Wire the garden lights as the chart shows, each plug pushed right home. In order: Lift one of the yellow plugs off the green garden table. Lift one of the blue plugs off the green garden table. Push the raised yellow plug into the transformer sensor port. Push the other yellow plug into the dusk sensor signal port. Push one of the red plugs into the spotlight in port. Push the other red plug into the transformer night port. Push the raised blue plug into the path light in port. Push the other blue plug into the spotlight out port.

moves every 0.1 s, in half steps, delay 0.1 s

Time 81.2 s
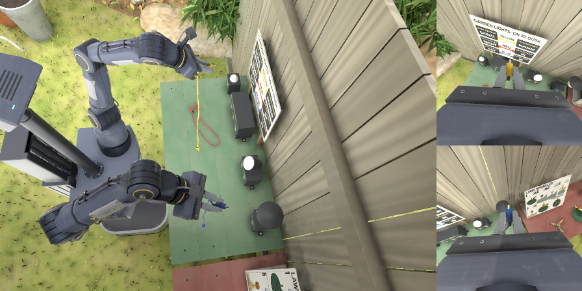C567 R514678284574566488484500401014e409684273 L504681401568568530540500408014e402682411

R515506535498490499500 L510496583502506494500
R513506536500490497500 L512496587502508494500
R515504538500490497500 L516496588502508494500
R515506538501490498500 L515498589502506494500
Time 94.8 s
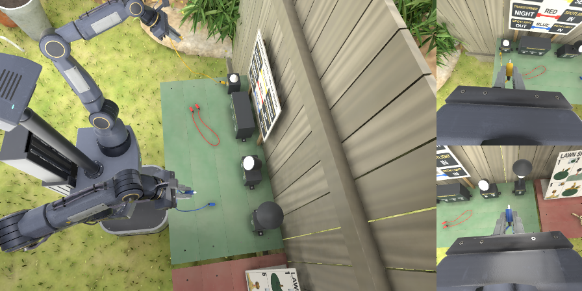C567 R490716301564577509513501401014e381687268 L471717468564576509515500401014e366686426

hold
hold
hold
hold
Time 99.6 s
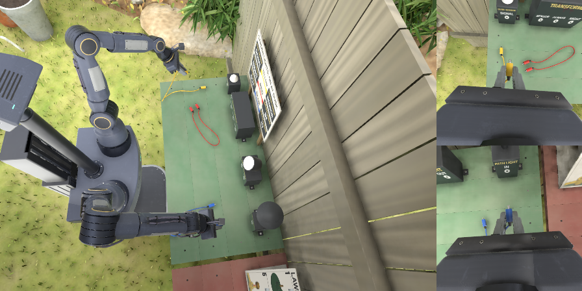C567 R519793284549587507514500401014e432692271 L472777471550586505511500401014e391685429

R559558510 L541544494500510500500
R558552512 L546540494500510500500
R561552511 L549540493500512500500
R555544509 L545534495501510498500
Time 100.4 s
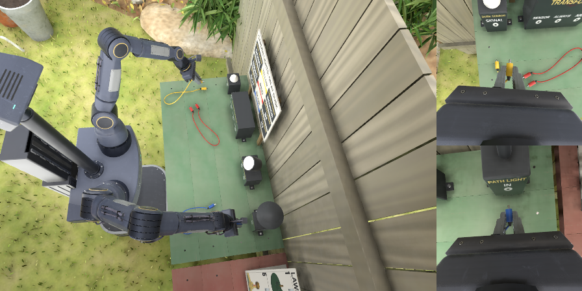C567 R544815288549587507514500401014e458711276 L492794469550587499497500400014e414692434

hold
L498498499
hold
hold
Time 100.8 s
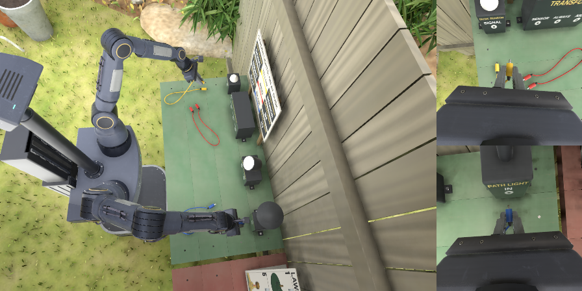C567 R545816288550587507514500401014e459712276 L494795469550587498496500400014e416693435

hold
hold
L503512500
L507528500
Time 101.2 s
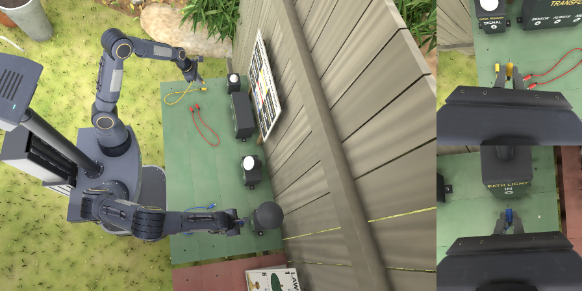C567 R545816288550587507514500401014e459712276 L494795469550587498496500400014e416693435

L517544500
L527552497
L532552493501500498500
L536548487e549534507
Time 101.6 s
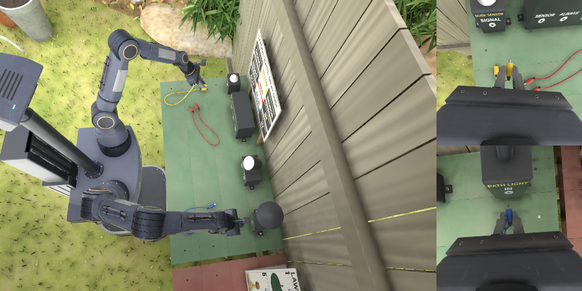C567 R545816288550587507514500401014e459712276 L497803469550587498496500400014e422698438

L540540475501496498500
L548534460500492500500
L550526447500488500500
L553520439500488500500
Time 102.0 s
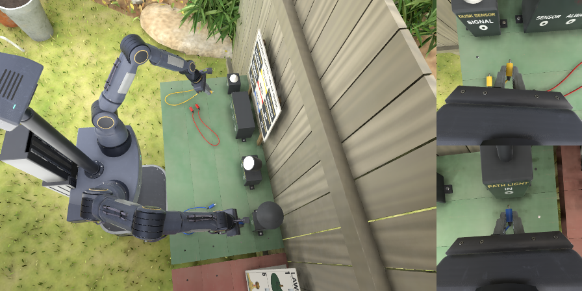C567 R545816288550587507514500401014e459712276 L505812466550587499497500400014e431703437

L551510438500488500500
L547504440500488500500
L541500446500488500500
L535498454502488501500
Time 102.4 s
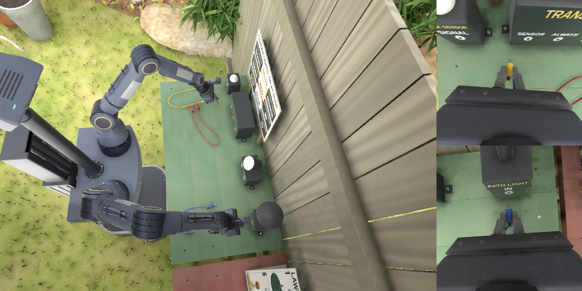C567 R545816288550587507514500401014e459712276 L516815453550587503506500400014e441706427

L525498464502492501500
L517498473500494500500
L506498487
hold
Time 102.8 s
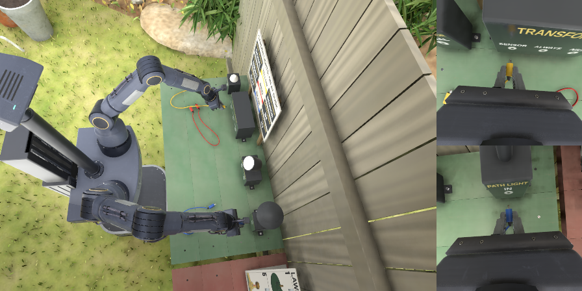C567 R545816288550587507514500401014e459712276 L523816444549587507514500401014e446707416

hold
hold
hold
L497500500
L498500503
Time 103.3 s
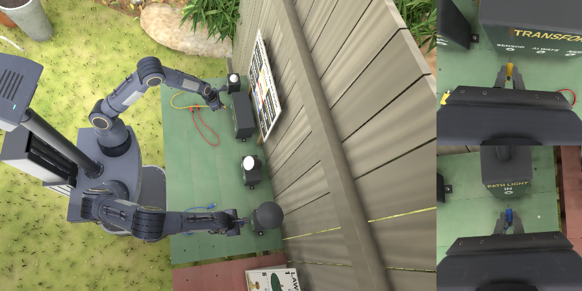C567 R545816288550587507514500401014e459712276 L524815443549587507514500401014e447707416

L498500503499500502500
hold
hold
hold
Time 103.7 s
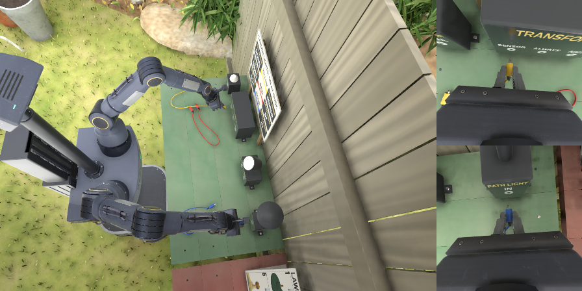C567 R545816288550587507514500401014e459712276 L524816444548587507514500401014e447707416

L506500499501500498500
L513502499
L517502500500500497500
L516498502
L513498502
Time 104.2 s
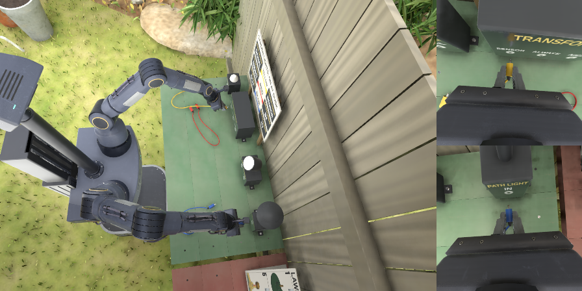C567 R545816288550587507514500401014e459712276 L526816444549587507514500401014e448709415

L510500503
hold
hold
hold
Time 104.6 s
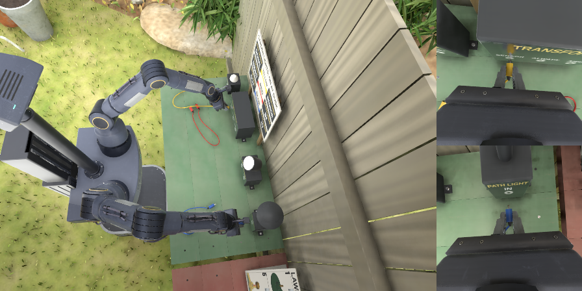C567 R545816288550587507514500401014e459712276 L529816444549587507514500401014e450710415

L500496500
L502496501
L503496502
L505498503
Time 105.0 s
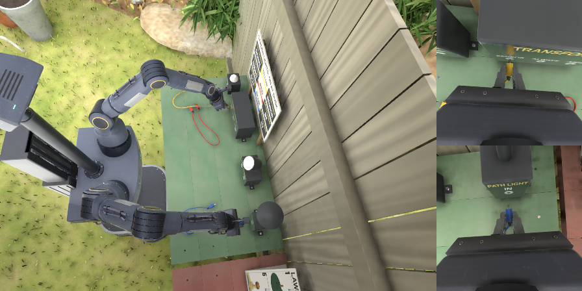C567 R545816288550587507514500401014e459712276 L529816444549587507514500401014e450710415

L506498502
L508498503
L510498503
L510498503
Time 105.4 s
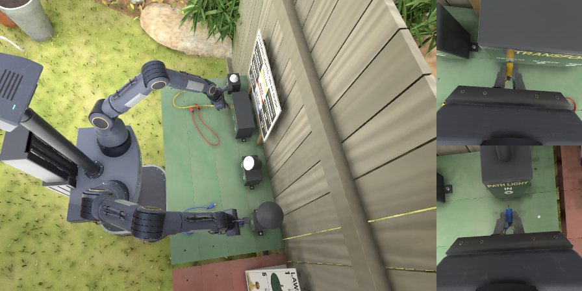C567 R545816288550587507514500401014e459712276 L530816445549587506514500401014e450711415

L509498501
hold
hold
L509498501
L510498503
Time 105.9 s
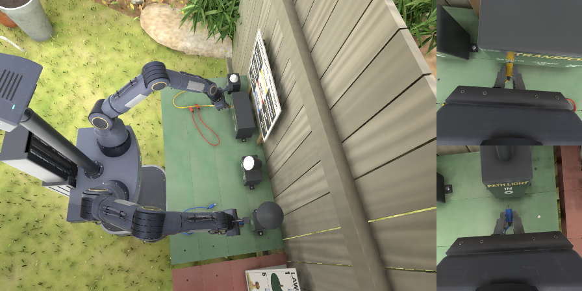C567 R545816288550587507514500401014e459712276 L531816445548587507514500401014e451711414

hold
L510496503
L510498503
L510498503
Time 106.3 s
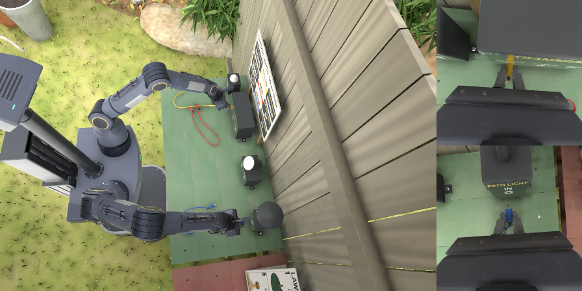C567 R545816288550587507514500401014e459712276 L532816445548587506514500401014e451712414

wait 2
L510498503
L513498502
hold
L515498503
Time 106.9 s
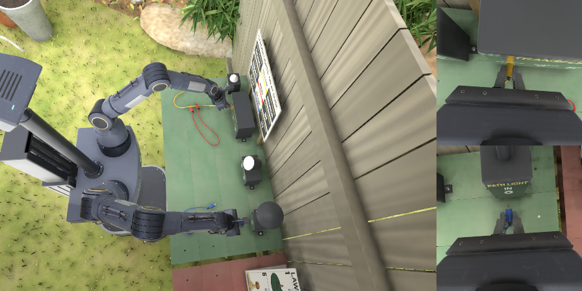C567 R545816288550586507514500401014e459712276 L532816445548588506514500401014e452712414

L513498502
L509498501
L504498501
L502498501
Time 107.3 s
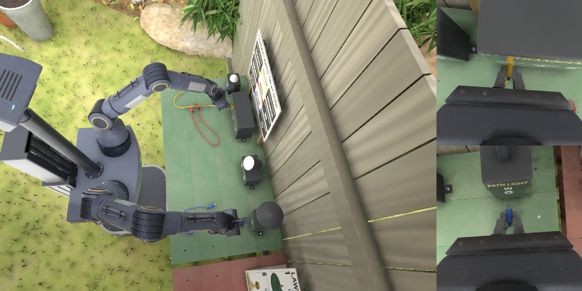C567 R545816288550587507514500401014e459712276 L532816445548588506514500401014e452712414

L497498500
L496498499
hold
hold
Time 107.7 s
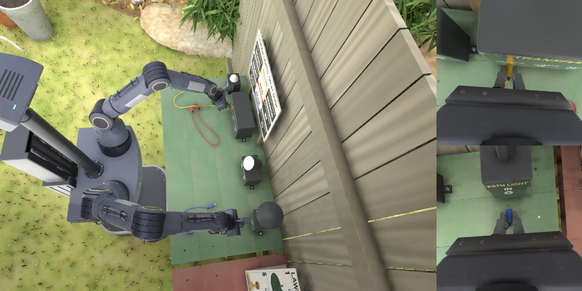C567 R545817288550587507514500401014e459712276 L532816445549587507514500401014e451712414

hold
hold
L496496499500500500518
hold
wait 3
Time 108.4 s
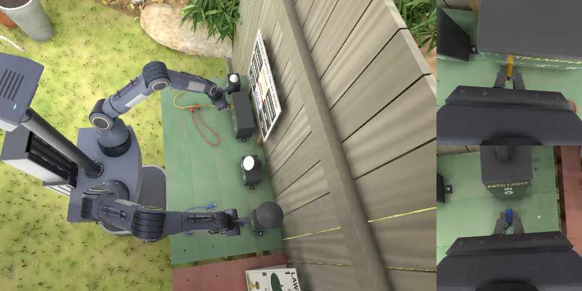C567 R545816288550587507514500401014e459712276 L532816445549587507514500401021e451712415

hold
hold
L499500502
hold
hold
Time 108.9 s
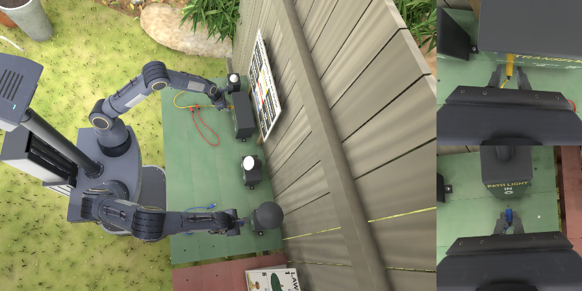C567 R545816288550587507514500401014e459712276 L531816445549587507514500401032e451711415

hold
L495484497e499494484
L491470496
L485458494
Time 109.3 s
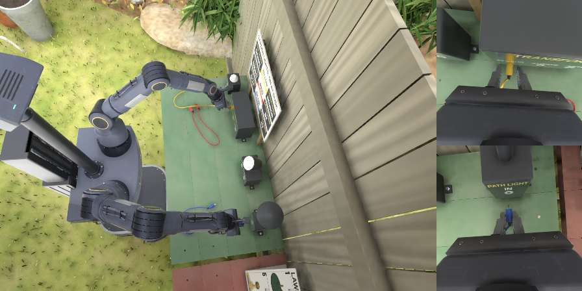C567 R545816288550587507514500401014e459712276 L531814445549587507514500401032e451711414

L478458499
L471464514501502498500
L463474535
L453480555500502500500
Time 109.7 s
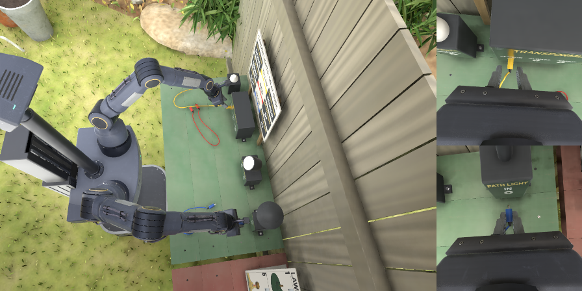C567 R545816288550587507514500401014e459712276 L526807446550586507513500401032e446705413

L448482566
L444486573500502500500
L445492571500504500500
L444496568500504500500
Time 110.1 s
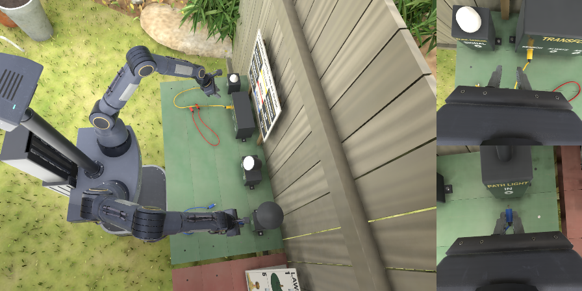C567 R545816288550587507514500401014e459712276 L516804460550586506512500401032e438701422

L445502564500504500500
L445514557
L447524553500504500500e484510540
L452530544e489514536
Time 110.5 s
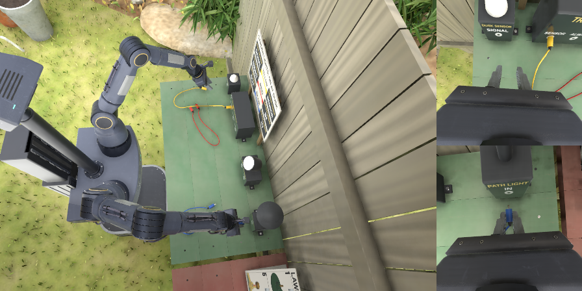C567 R545816288550587507514500401014e459712276 L505805472550586505509500400032e431700433

L457532533500502500500e490516535
L467526526500502500500e491514530
L476518520e494512523
L487508511e499506512
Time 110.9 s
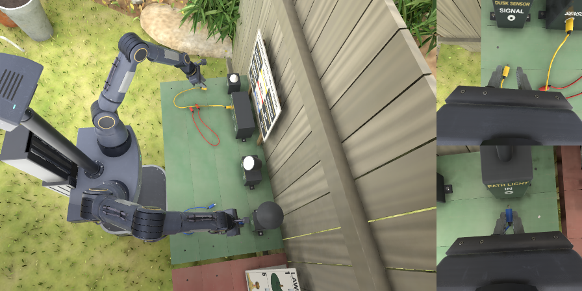C567 R545816288550587507514500401014e459712276 L497812479550586504507500400032e428703440

L494502501e502502504
Le503502500
hold
hold
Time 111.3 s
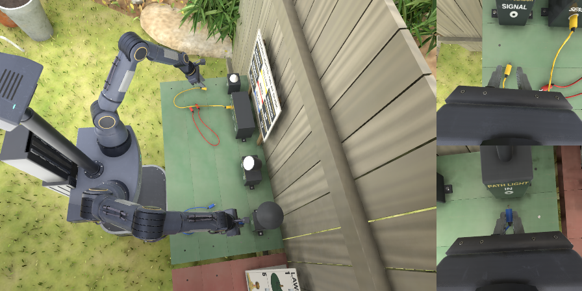C567 R545816288550587507514500401014e459712276 L496812480550586504507500400032e428704442

L497498500500504500500
L497502500500510500500
L499506502500514500500
L498508499500516500500
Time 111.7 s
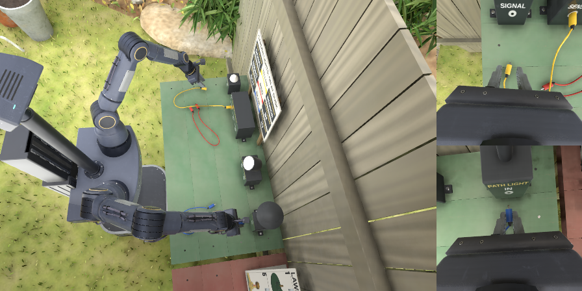C567 R545816288550587507514500401014e459712276 L496813480550587502504500400032e427704443

L497514500500518500500
L498520499500518500500
L497524500500514500500
L497526500500512500500
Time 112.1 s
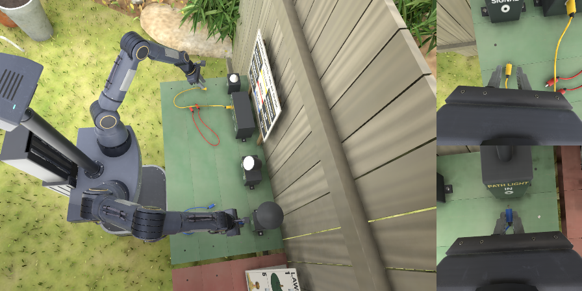C567 R545816288550587507514500401014e459712276 L496816480550587495490500400032e428707446

L498530499500508500500
L498534499500504500500
L498530499
L498522499
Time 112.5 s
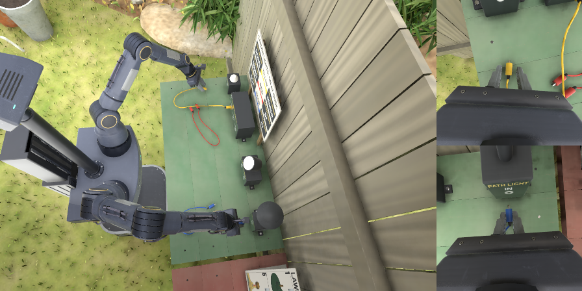C567 R545816288550587507514500401014e459712276 L496822480549587493485500401032e429712450

L500512497
hold
hold
L497498500500500500468
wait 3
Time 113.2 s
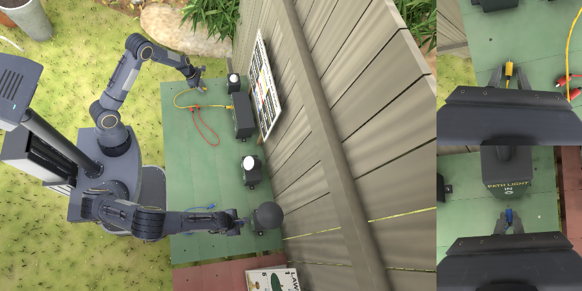C567 R545816288550587507514500401014e459712276 L496826480549587493485500401032e430714451

L498498499
hold
hold
hold
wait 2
